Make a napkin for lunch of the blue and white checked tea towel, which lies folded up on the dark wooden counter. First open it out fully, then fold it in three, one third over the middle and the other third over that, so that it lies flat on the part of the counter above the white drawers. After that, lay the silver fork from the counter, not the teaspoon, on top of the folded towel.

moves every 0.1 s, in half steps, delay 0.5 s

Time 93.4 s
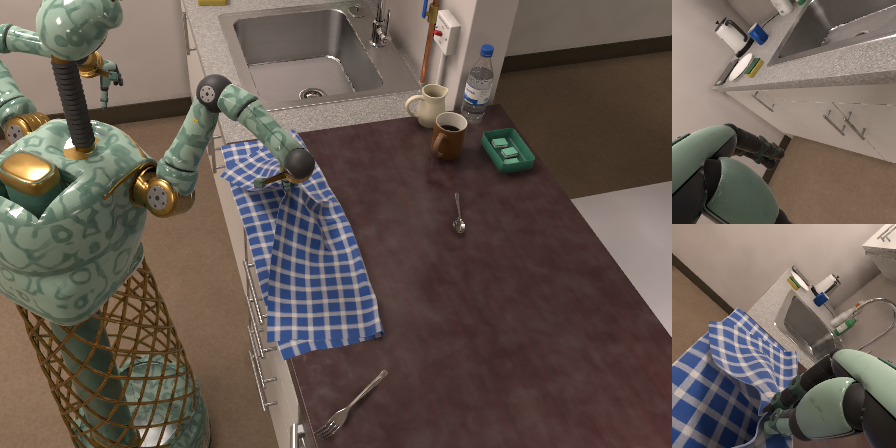C546 R491760531499599516493484598000t513536605i518544606m503541605e453707528 L377769609500600500486500401080t513510603i518411604m503411605e316724589

R562484521517536494500
R562502521516536493500
R562514521517534491500
R563524519515534490500
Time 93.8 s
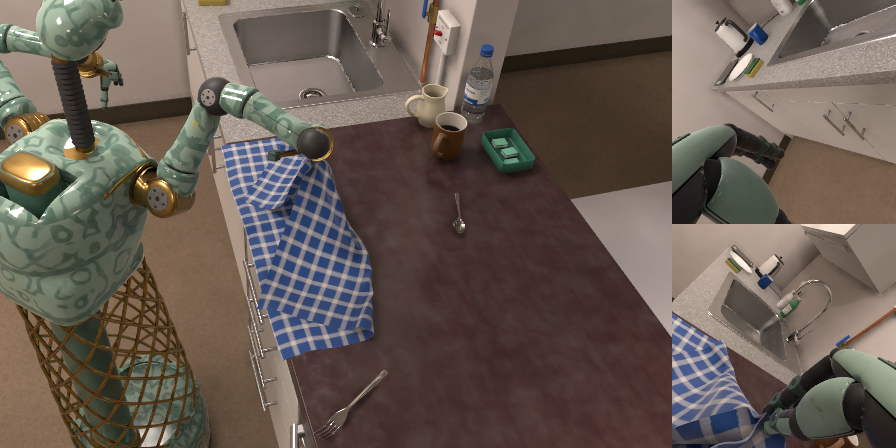C546 R506745536505596528518472594000t513536605i518544606m503541605e455707525 L377769609500600500486500401080t513510603i518411604m503411605e316724589

R563530519515534490500
R562538521514534487500
R562546521512536486500
R562552521511534488500
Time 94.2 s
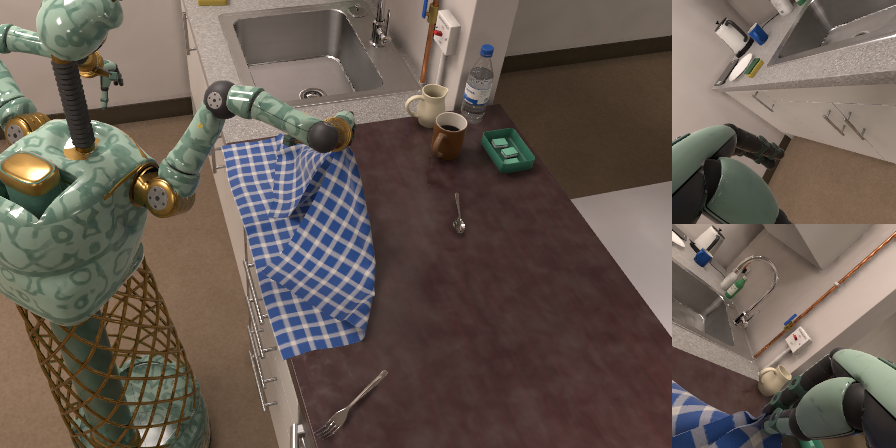C546 R520742541517592536539460583000t513536605i518544606m503541605e458709527 L377769609500600500486500401080t513510603i518411604m503411605e316724589

R562558521511532488500
R563564519508528491500
R561570518506522494500
R561578518503514495500
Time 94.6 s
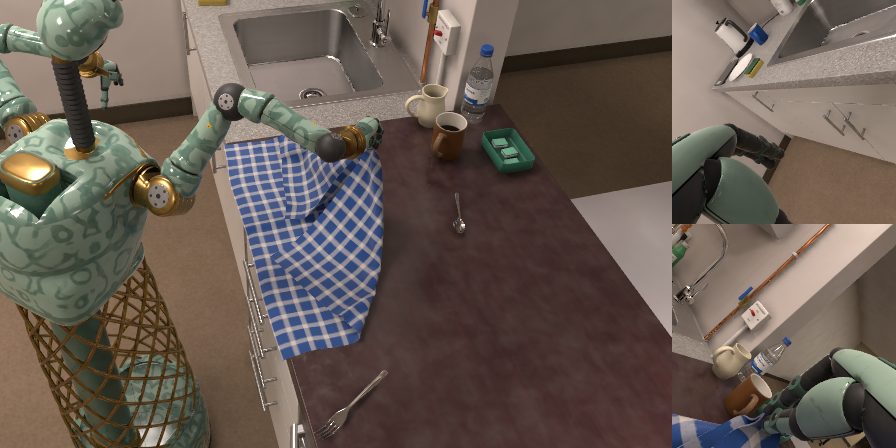C546 R535749546534586539555448566000t513536605i519544606m503541605e462714532 L377769609500600500486500401080t513510603i518411604m503411605e316724588

R559584517499508497500
R551586515500506500500
R543584513
R530570508
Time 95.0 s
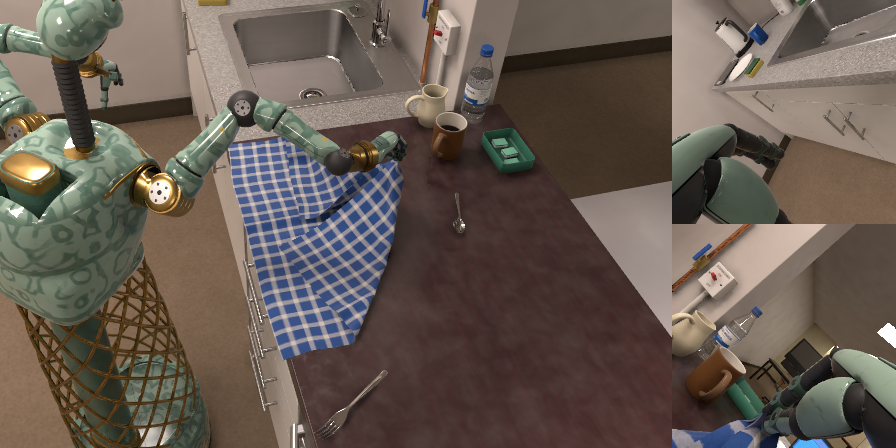C546 R550762551548580536563440549000t513536605i519544606m503540605e469725536 L377769609500600500485500401080t513510603i518411604m503411605e316724588

R519552504
R506528501
hold
hold
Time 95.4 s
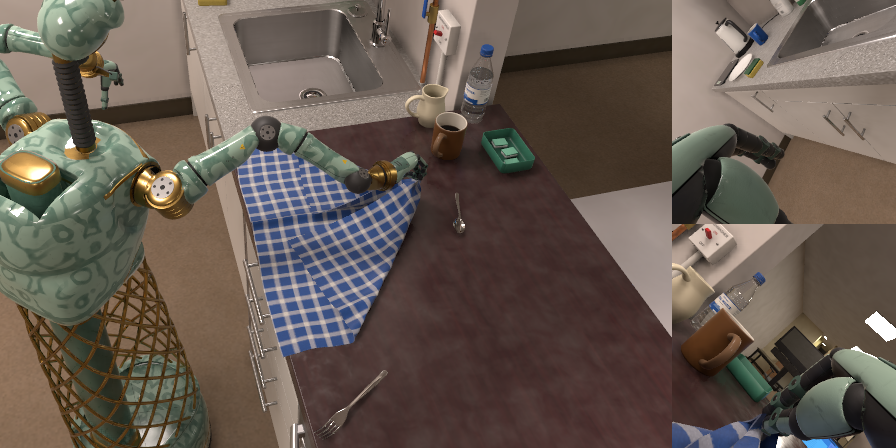C546 R563780555550579534566439545000t513536605i519544606m503540605e479742533 L377769609500600500485500401080t513510603i518411604m503411605e316724588

hold
hold
hold
hold
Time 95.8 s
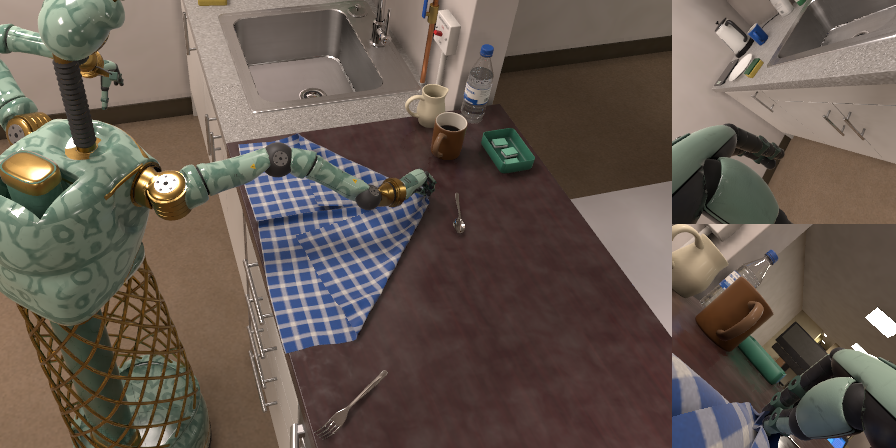C546 R568790556551579534566439544000t513536605i519544606m503540605e481749531 L377769609500600500485500401080t513510603i518411604m503411605e316724588

R494498499
hold
hold
hold
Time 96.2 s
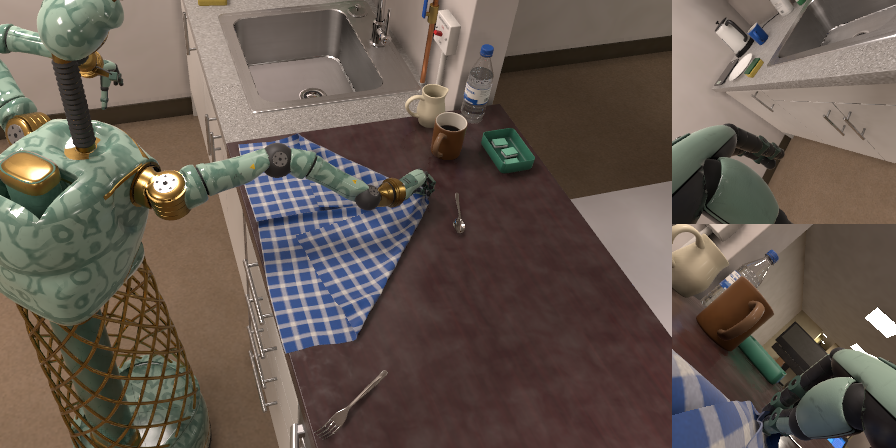C546 R568790556551579534566439545000t513536605i519544606m503540605e481749531 L377769609500600500486500401080t513510603i518411604m503411605e316724588

hold
hold
hold
R506500501500506500500
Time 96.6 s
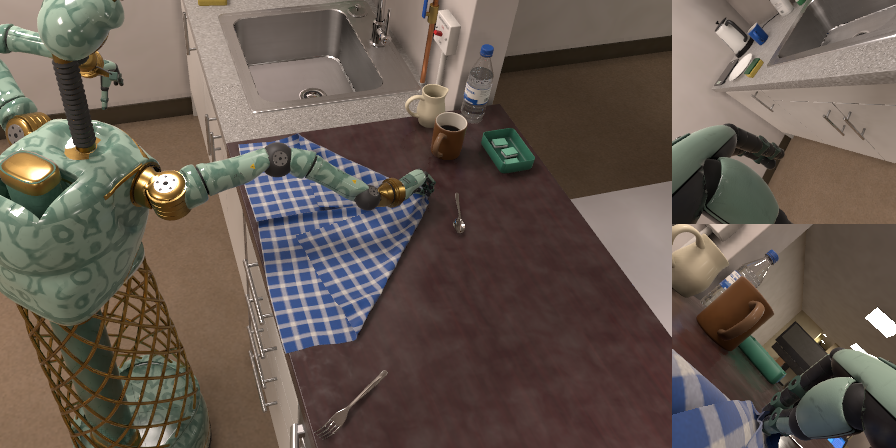C546 R567790556551579534566439545000t513536605i519544606m503540605e481749531 L377769609500600500486500401080t513510603i518411604m503411605e316724588

R515500502500510500500
R519500504500512500500
R517500503499510497500
R509500500499506497500
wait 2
R494496499
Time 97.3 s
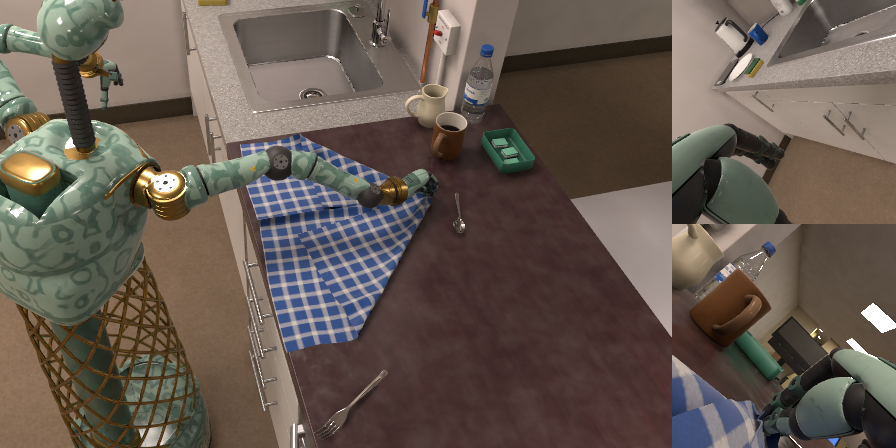C546 R571790557552580531569439540000t513536605i519544606m503540605e482752530 L377769609500600500486500401080t513510603i518411604m503411605e316724588

hold
hold
Rt505539476m501489493
Rt503528485i497481490m501495496
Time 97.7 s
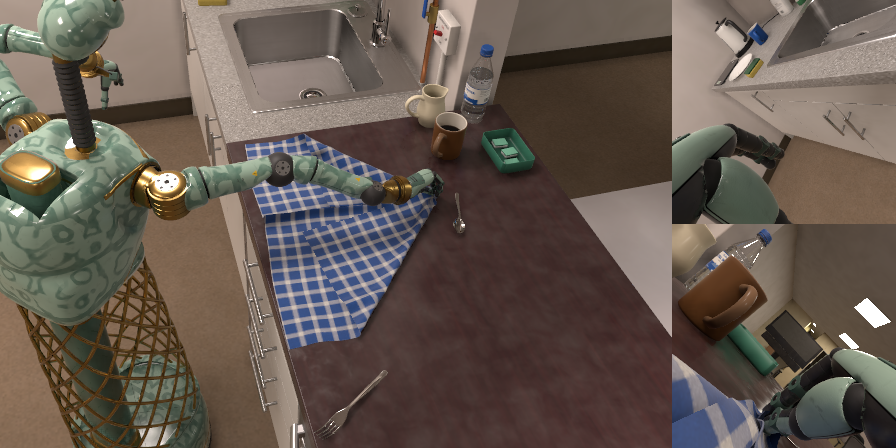C546 R573790557554579529569439539000t513536605i519544606m503540605e483754529 L377769609500600500486500401080t513510603i518411604m503411605e316724588

R494498499t501506495i499497497m500506499
Rt500490499i499510500m500513500
Rt499486500i499511500m499514501
Rt499485500i499509499m500512501
Rt499492500i499504499m500504501
Rt500496500i500500499
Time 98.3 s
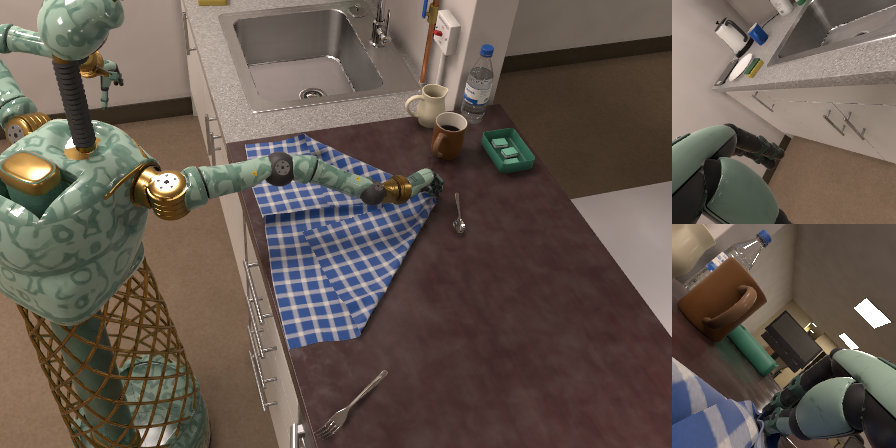C546 R573790557554579529569439539000t513537605i519545606m504541605e482754530 L377769609500600500486500401080t513510603i518411604m503411605e316724588

R497496498i500499500
R501484498t500497501m500499500
R504468500t500492501i500505501m500505500
R494454490498498503500t500488500i500511500m500510500
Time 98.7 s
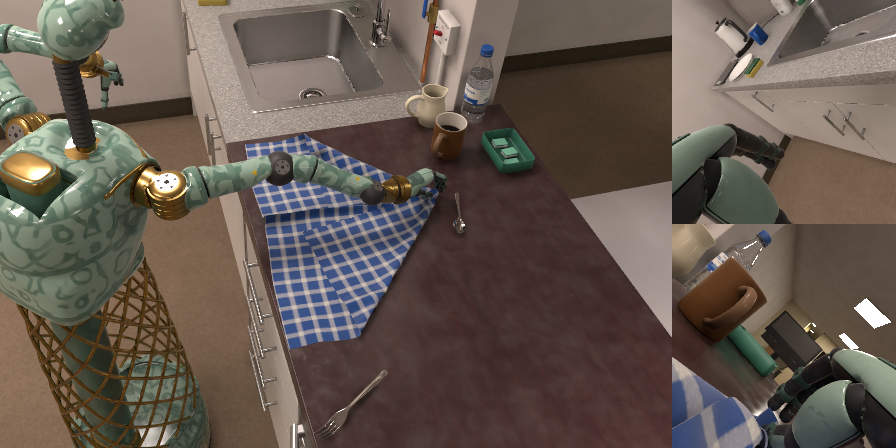C546 R573790557554579529569439539017t513525604i518555605m503556605e482754530 L377769609500600500486500401080t513510603i518411604m503411605e316724588

R480446475495498509500t500491500m500510500
R459448459492496514500e482432515
R443456443488494518500t500499500
R438460438486494522500
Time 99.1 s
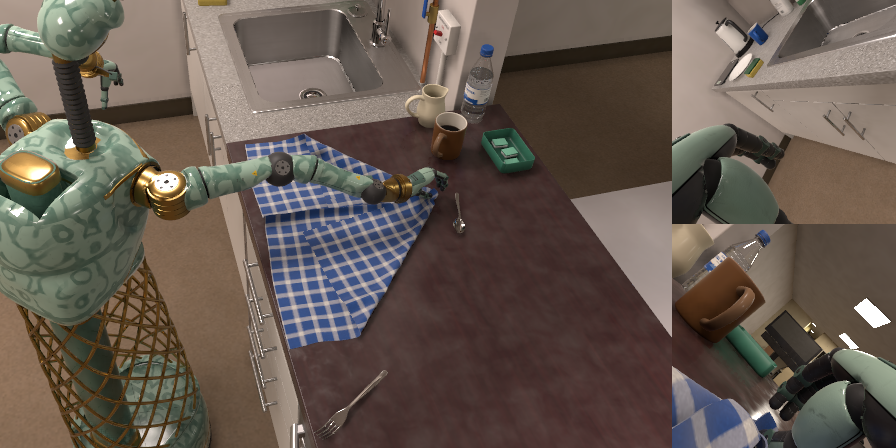C546 R574788557554579529569439539020t513523604i518555605m503555605e483753528 L377769609500600500486500401080t513510603i518411604m503411605e316724588

R440464439487494523500
R448468446488494521500
R456474455488494516500
R473486474492496509500
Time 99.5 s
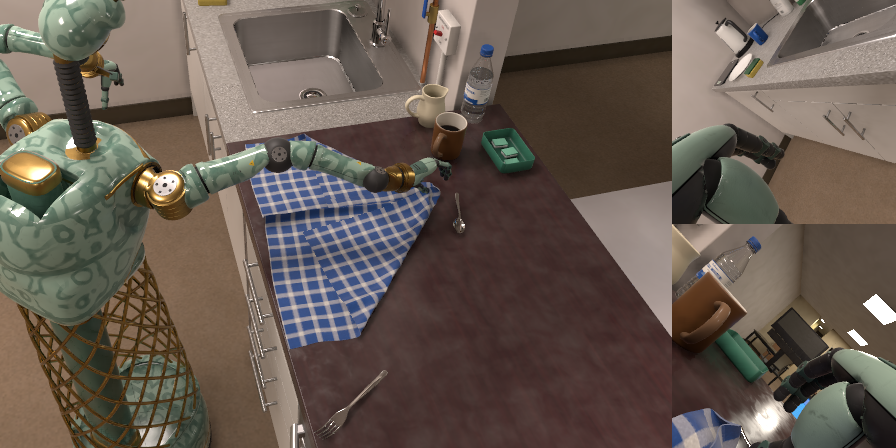C546 R568777550546585526573447544040t513513605i518565605m503565606e479737530 L377769609500600500486500401080t513510603i518411604m503411605e316725588

hold
hold
hold
R496498500
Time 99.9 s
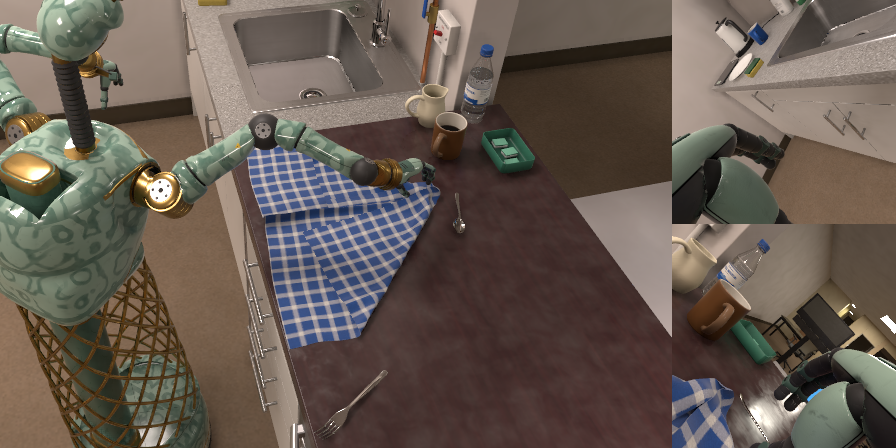C546 R556770538531593520577463551040t513513605i518566605m503566606e474727528 L377769609500600500486500401080t513510603i518411604m503411605e316724588

hold
R489498487499500502500t500501500i500499500m500499500 L511500497500504500500t500492501i500508501m500508500
R475502467498498503500 L537500495500514500500t500488501i500512501m500512500
R464504450495494504500 L565500495500522500500t500488501i500513501m500512500
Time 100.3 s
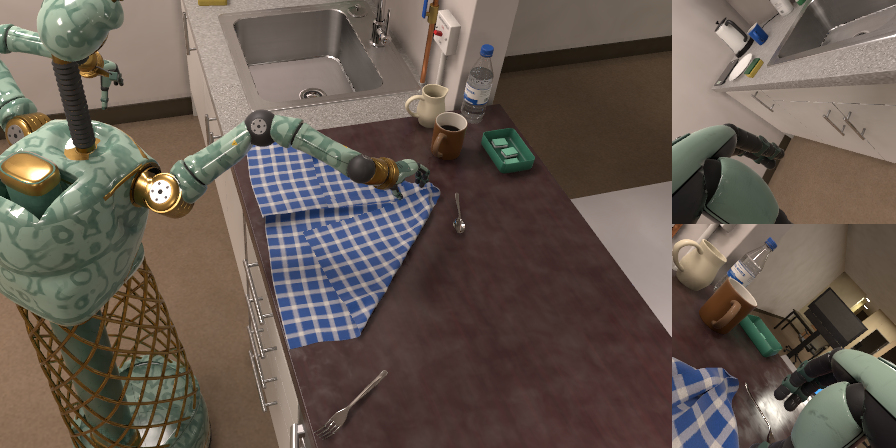C546 R554769536528594518578466553040t513513605i518566605m503566605e474726528 L377769609500600500486500401080t513510603i518411604m503411605e316724588

R459504438493494508500 L586500493501528498500t500488500i500511500m500512500
R456504434493494508500 L596500492501532498500t500488500i500511500m500512500
R455504433493494508500 L601498492499534497500t500488500i500510500m500512500
R453504432492494509500 L601498492499534497500t500488500i500511500m500512500
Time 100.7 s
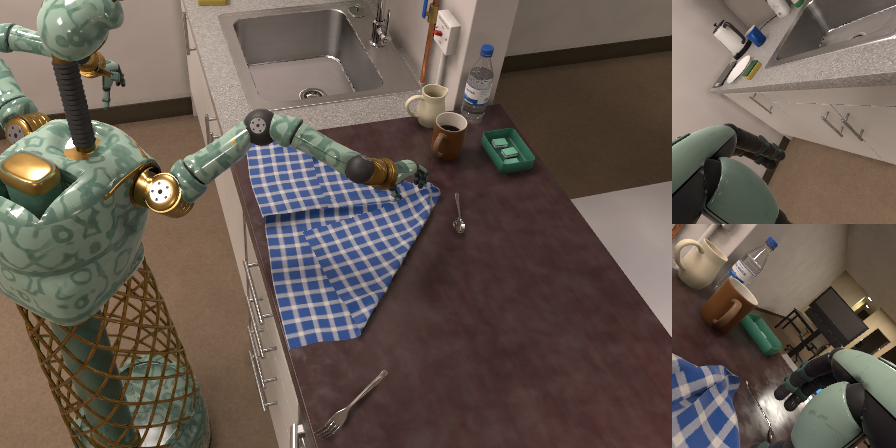C546 R552769532527595518578468554039t513514605i518565605m503565605e474725527 L381769609500600500481500402073t513504605i518419606m503417605e320722589

R453504432492494509500 L601500492501534498500t500489500i500511500m500512500
R452504434493494508500 L599500491501534498500t500492500i500506500m500505500
R452504434493494508500 L599502491499534497500t500497500i500505500m500505500
R453504432493494508500 L598506488500536496500m500501500
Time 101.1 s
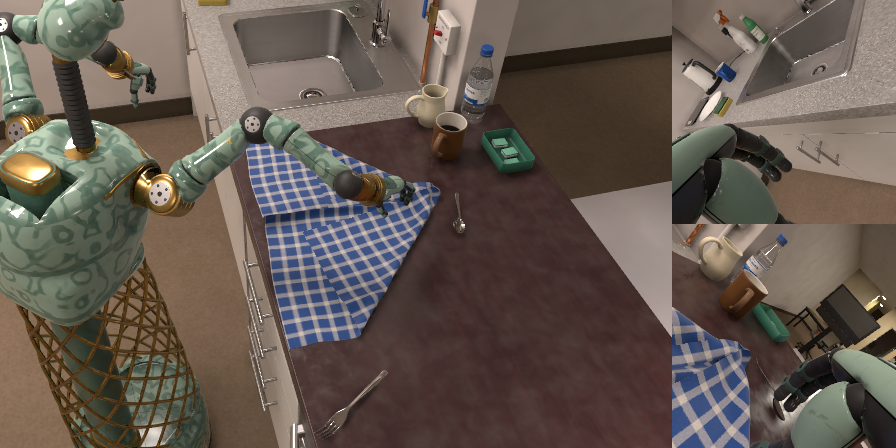C546 R543770518522597515577474558038t513514605i518565605m503565605e472720523 L402769608499600500459499409045t513490605i518432606m504432605e336717593

R453504432492494509500 L595514482502536497500t500494498i500507498m500504499
R453504432492494509500 L592520478502536497500t500498500i500501500m500501500
R453506432493494508500 L592526476502536497500i500499500
R454508435493494508500 L592528476502536497500
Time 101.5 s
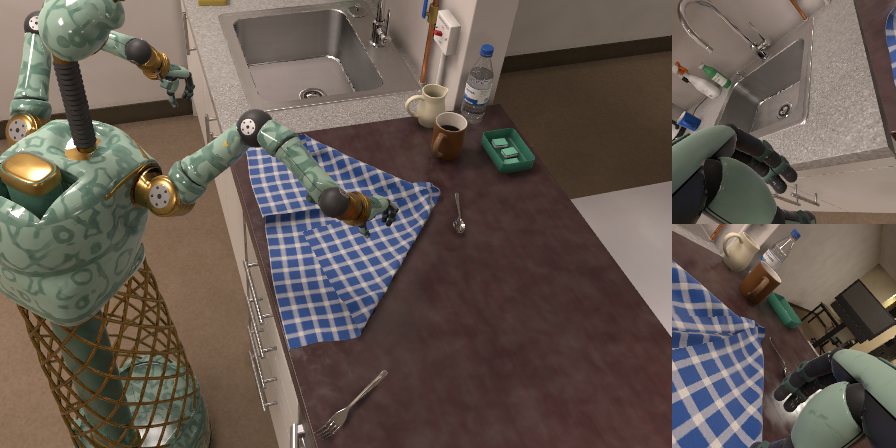C546 R533771504515598511575481563038t513514605i518565605m503565605e472718517 L425769606499600499437499422025t513480605i518442606m504441605e354718594

R454510435493494508500 L593528474500536496500
R454514435493494508500 L584528476500536496500
R456520436494494506500e517524466 L573528479502532497500
R456526436495494504500e520532465 L553528484502524497500
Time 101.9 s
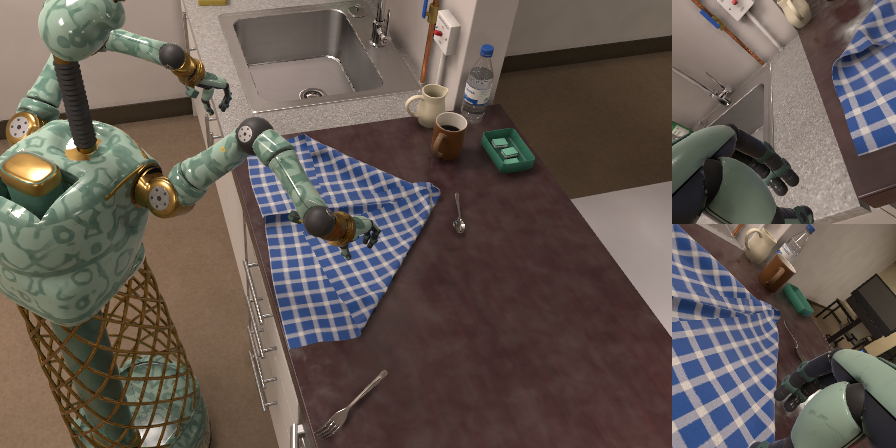C546 R523773489509599507573488567038t513514605i518565605m503565605e472717509 L446774601499600500419499442020t513477604i518445605m504444605e371725594

R456530439495496504500 L529528489502514497500
R461530446495496504500 L512530495
R468530459495496504500 L501534498
R476530473e515534481 L497534498
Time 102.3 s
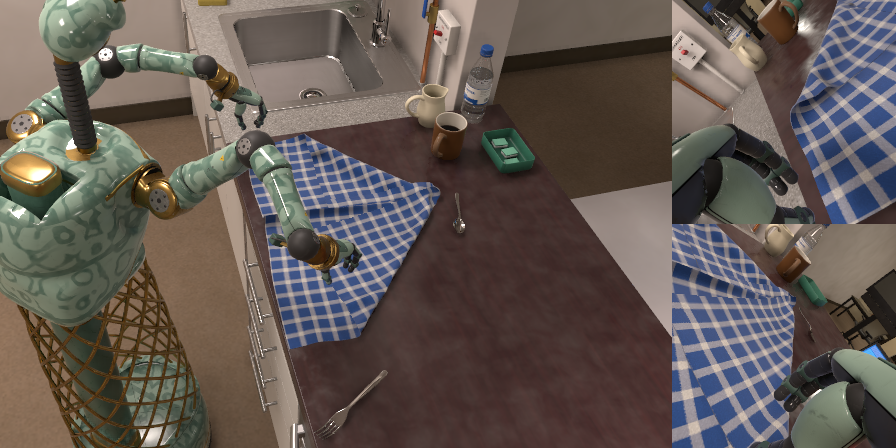C546 R513776475505600504571494570038t513514605i518565605m503565605e474720501 L466780596500600500406500465021t513478605i518443605m504444605e388737588

R487532486e518534489 L494534499
R494534494 L494526499
R497532498 L494512499
R497524498
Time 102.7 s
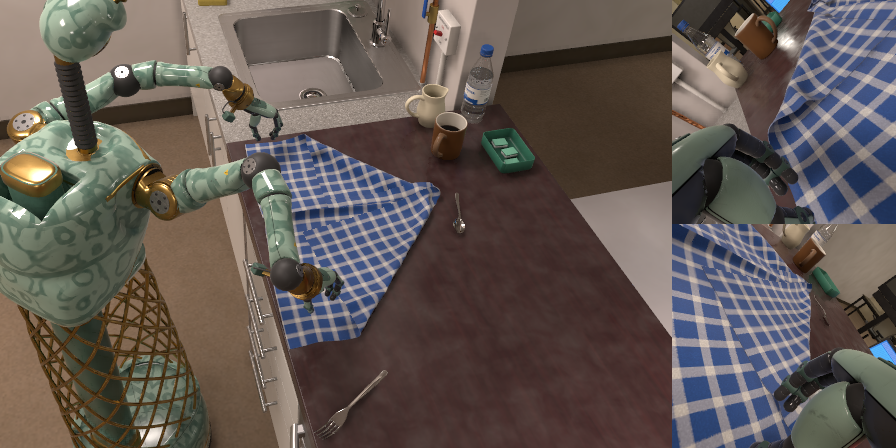C546 R506783463502600501569498573038t513514605i518565605m503565605e476725493 L471787595501600501404501471021t513478605i518443605m504444605e392743585

Re507514499
hold
R496500500
hold
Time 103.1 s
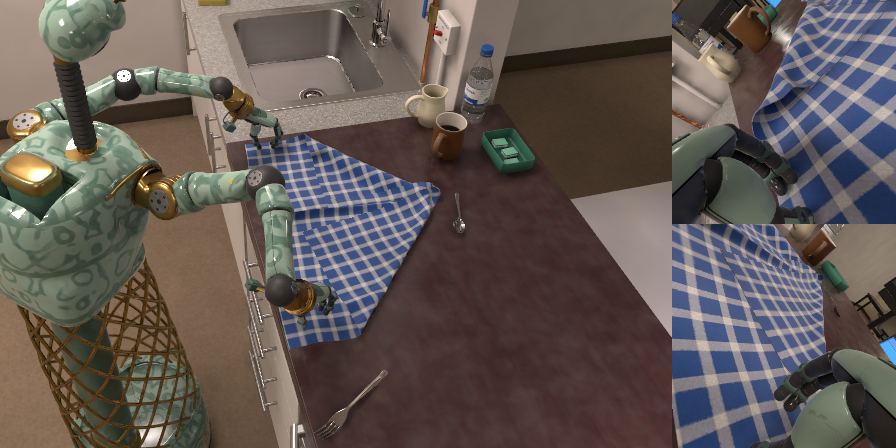C546 R504790461501600500569499573038t513514605i518565605m503565605e478730491 L471792595501600501404502471022t513478605i518443605m504444605e392745586

hold
R498502499 L495502497
R498504499
R496504500 Lt500501499
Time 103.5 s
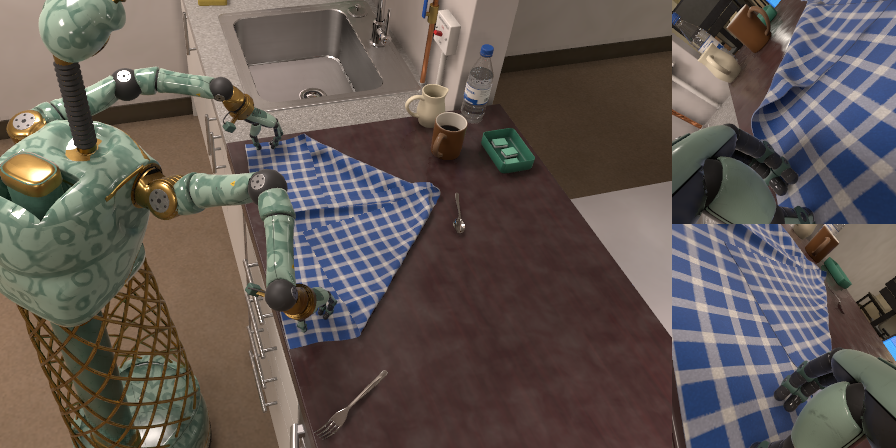C546 R504792461501600500569499573038t513514605i518565605m503565605e479731491 L471792595501600501404501471021t513478605i518443605m504444605e392745586

R496504500500498500500 L492502498
R495504497 L487502499
R493504492500498500500 L478502499
R492504489500496500500 L472502496500498500500
R490504485 L468502496t500501501
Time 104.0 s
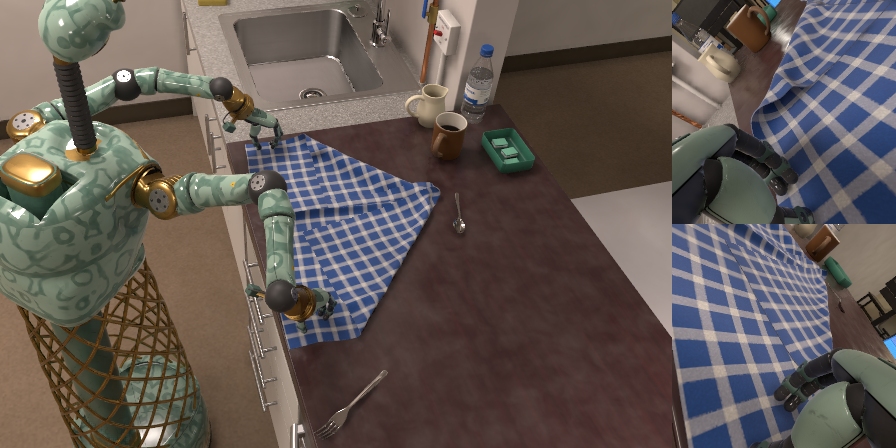C546 R504792461501600500569499573038t513514605i518565605m503565605e479732491 L471792595501600501404501471021t513478605i518443605m504444605e392745586

R488504484500496500500t500498500 L463502496500498500500t500499500i500503499m500501499
R489504482500496500500 L461502496500496500500t501494499i500506498m500503499
R489504482500496500500m500499499 L461502496t501490498i500508498m500505499
R490504485500496500500t500497500 L464502498499498502500t500494499m500503500
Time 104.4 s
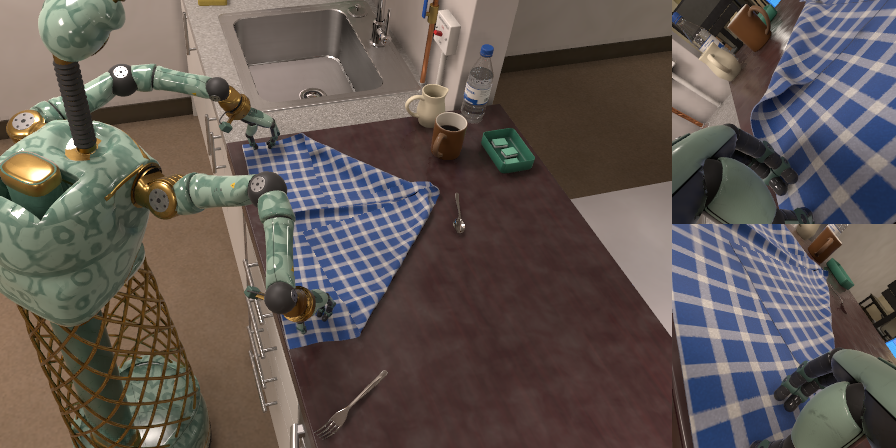C546 R503792460501600500567499574037t513515604i518565605m503565605e479733490 L468792595502600501405502470022t513478604i518443605m504444605e389743589

R491504488500496500500 L471502498t500498500i500502500m500502500
R492504489 L477502496500498500500t499501501
R493504492t500497501i500499500m500500501 L483502497500498500500t499509502i500492502m500495501
Lt499510502m500494501
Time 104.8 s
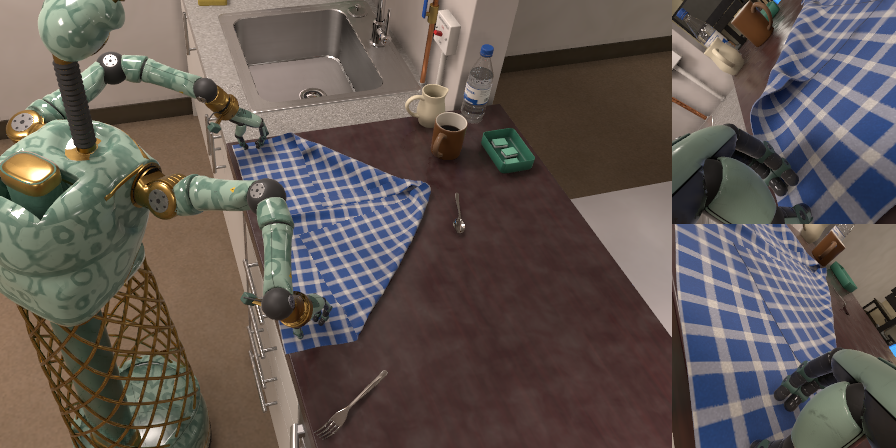C546 R502792457501600500565499576037t513515604i518565605m503565605e479735487 L460793594502600501405502468012t514472603i518448604m504446604e383738594

Rt500496501 Lt499511502m500494501
L497504498t499510502
Lt499510501i500497500m500497501
hold
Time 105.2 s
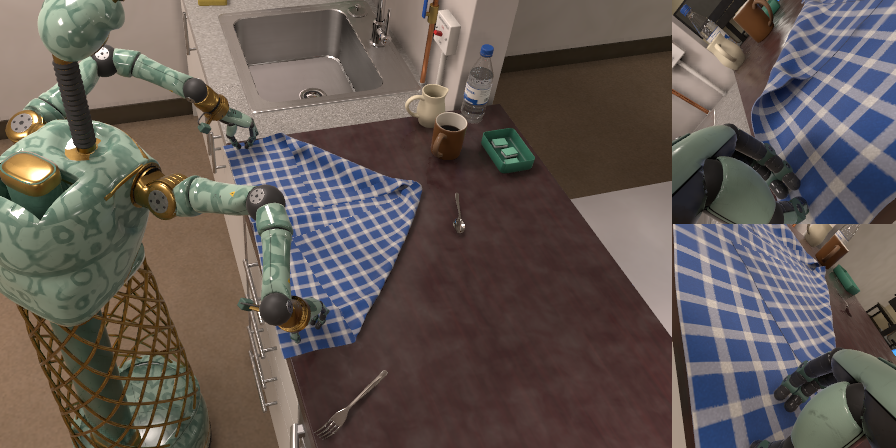C546 R501793455501600500563499578037t513515604i518566605m503564605e479736485 L456793594502600501406502467009t513470603i518449604m504447604e379736596

Rt499496500 Lt499510501
Lt499509502i500498501
R497504498 Lt500509502
Li500499501
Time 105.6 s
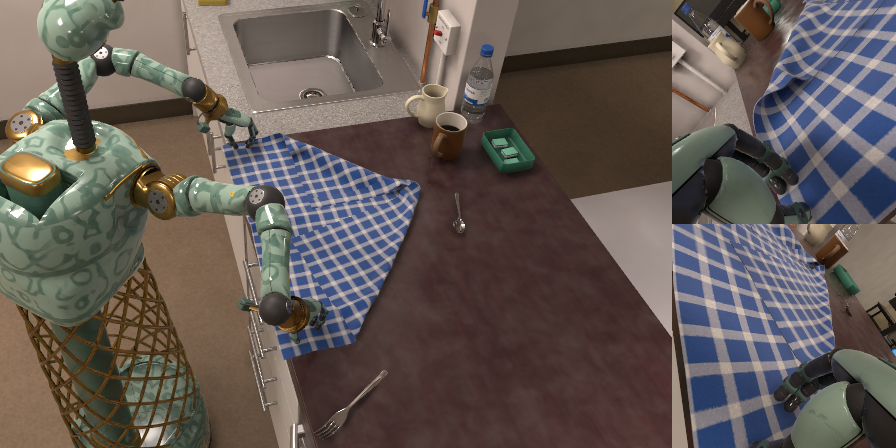C546 R501792455501600500563499578037t513515605i518565605m503564605e479736485 L456792594502600501406502467018t513474604i518445605m504442605e379736596

Rm500501500 Lm499499501
Lt500508501i500499500
hold
Li500499500m500500501
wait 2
Rt500498500 Li500501500
Lt500506501m500499500
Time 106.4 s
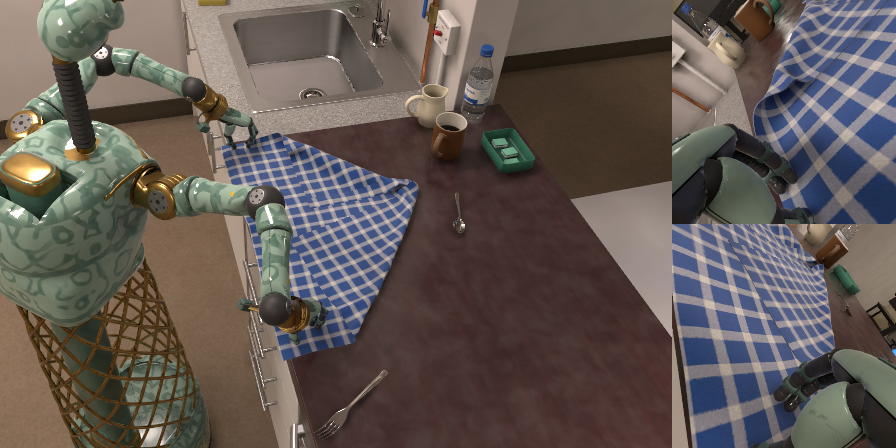C546 R501792455501600500563499577039t512513604i518565605m503565605e479736485 L456792594502600501406502467024t513480605i518443606m503443606e379736596

R496504495 L494504499
R495504493 L493504501t500505501
R495502493t500498501 L495502502t500504501m501499500
R493502492 L495502502t499503501
Lt499502501
Rt500498500m500499500 Lt499501500m500501500
R497504498t500498500 L496504500t499500500
hold
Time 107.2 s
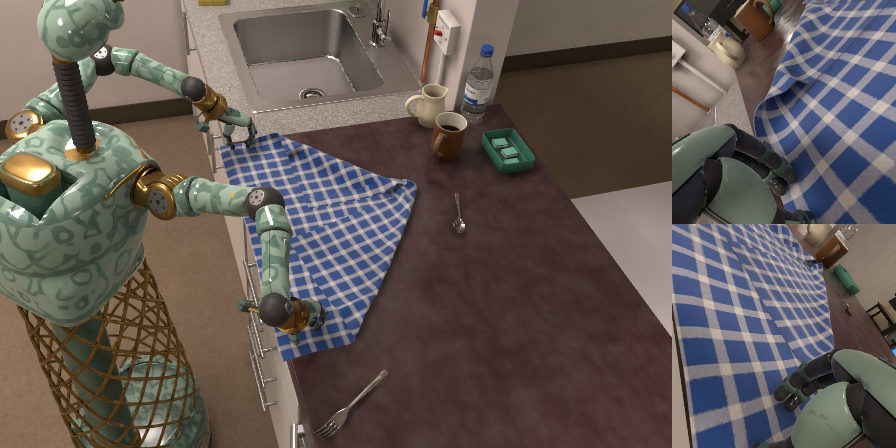C546 R500792454501600500563499578039t513513604i518565605m503565605e479737485 L455792595501600501406502467025t513481605i518444606m503443606e378736596

R497500498 Lt498500500
R498480499e503504504
R498456503t500502500i500497500m500497500e502496508 Lt498499499
R498446524t500505499i500498500m500499500e502478524
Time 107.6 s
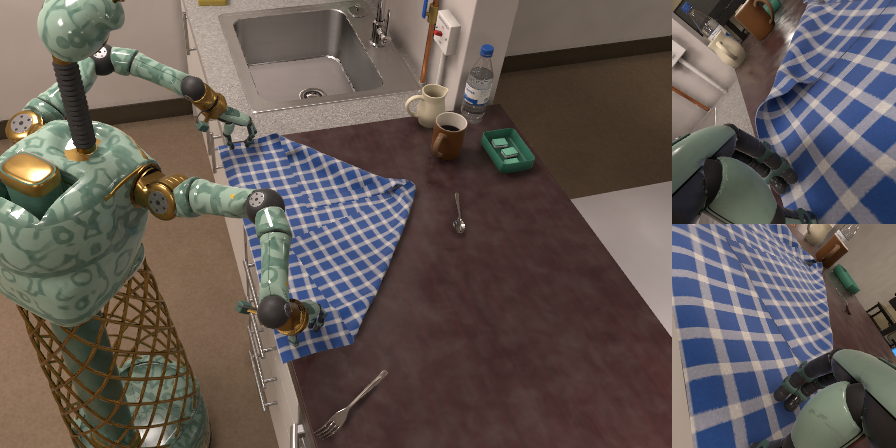C546 R500792454501600500563499578037t513514605i518565605m503565605e479737484 L455792595501600500406501467025t514481605i518444606m504443606e378736596

R500450548500502500500t501517497i500491499m500495499e502464545 Lt499498499
R503468573t500503500i500499500m500499500e496450564
R504484592502504501500t501514497i500490498m500494499e488444576
R504490599t499495501i500502501m500499501e480450581 Lt499499500
